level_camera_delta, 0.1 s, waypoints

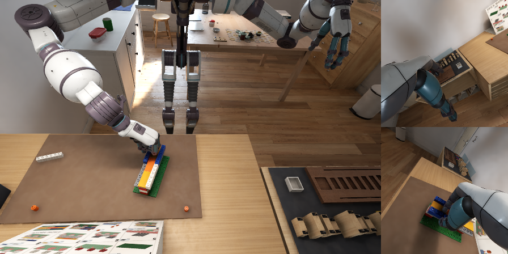R -132 640 433, 0 100 0, 97 0 -23, 9, tips 21 37 154, 23 78 155, 8 55 85. L 552 335 721, 0 100 0, -6 0 100, 119, tips 21 13 152, 30 -130 154, 6 -130 154. Base. Camera 748, 4 74 67, 100 -6 0

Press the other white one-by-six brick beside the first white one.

R500493500500500500499t500500500i501499500m500499507 L499500500500500500500 B500499500
